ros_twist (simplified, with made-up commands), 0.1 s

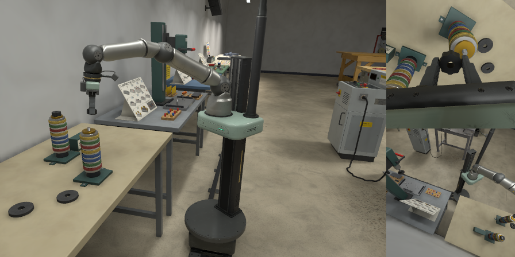R 747 -74 294, 11 -1 -99, 36 93 3, 38. Base. Camera 1170 996 601, -65 -69 -33, -74 67 3

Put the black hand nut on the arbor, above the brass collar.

twist: {linear: {x: 0.063, y: 0.041, z: -0.006}, angular: {x: -0.08, y: -0.10, z: 0.66}}
gripper: {position: 0.000}
cmd_vel: {linear: {x: 0.000, y: 0.000}, angular: {z: 0.00}}
